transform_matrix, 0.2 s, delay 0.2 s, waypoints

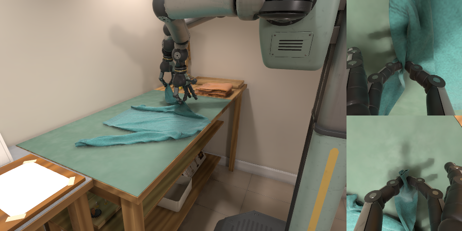R 674 -245 924, 17 -14 -98, -64 -77 0, 1, tips 0 -8 146, 23 78 145, 0 10 148, -23 89 140. L 505 -110 881, -1 -7 -100, 32 94 -7, 0, tips 0 9 145, 23 -84 143, 0 -7 147, -23 -84 143. Base. Camera 34 819 1207, 46 -81 -36, -87 -49 -1
right matrix: 0.747 -0.643 0.169 0.674 -0.628 -0.766 -0.141 -0.245 0.221 -0.001 -0.975 0.924; gripper: 0.001; thumb: 0.000 -0.008 0.146; index: 0.023 0.078 0.145; middle: 0.000 0.010 0.148; ring: -0.023 0.089 0.140
left matrix: -0.946 0.325 -0.006 0.505 0.325 0.943 -0.069 -0.110 -0.017 -0.067 -0.998 0.881; gripper: 0.000; thumb: 0.000 0.009 0.145; index: 0.023 -0.084 0.143; middle: 0.000 -0.007 0.147; ring: -0.023 -0.084 0.143
base: 0.000 0.000 0.000

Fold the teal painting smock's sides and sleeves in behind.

right matrix: 0.823 -0.522 0.226 0.687 -0.505 -0.853 -0.131 -0.203 0.261 -0.006 -0.965 0.932; gripper: 0.000; thumb: 0.000 0.009 0.137; middle: 0.000 -0.016 0.135
left matrix: -0.946 0.325 -0.003 0.505 0.324 0.944 -0.066 -0.096 -0.019 -0.064 -0.998 0.890; thumb: 0.000 -0.022 0.126; index: 0.023 -0.089 0.140; middle: 0.000 0.037 0.113; ring: -0.023 -0.088 0.140
